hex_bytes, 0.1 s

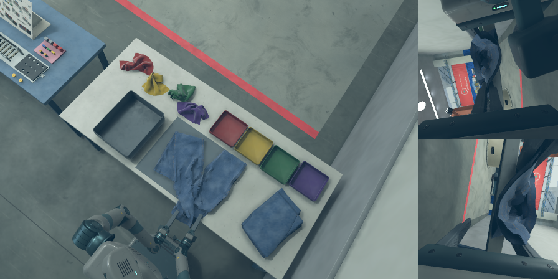R 46 2220 237, 47 15 87, 8 -99 14, 100. L -106 2165 266, 55 2 84, -1 100 -2, 7. Base. Camera 2976, 5 94 34, 100 -5 0

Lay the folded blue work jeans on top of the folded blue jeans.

7FC7FB7E4800800800387800800800800800800F31800800800
